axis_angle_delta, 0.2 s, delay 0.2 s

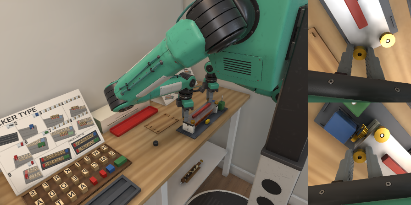R 341 -284 89, 0 0 -100, -80 60 0, 21. L 341 -34 88, -1 0 -100, -80 60 0, 21. Base. Camera -172 723 694, 61 -63 -49, -74 -67 -5

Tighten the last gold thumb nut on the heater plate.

right position: 0.1 0.1 0.0; rotation: -0.02 0.00 -1.00 15.9; gripper: 3.3
left position: 0.1 0.0 0.0; rotation: -0.03 0.00 -1.00 15.9; gripper: 3.3
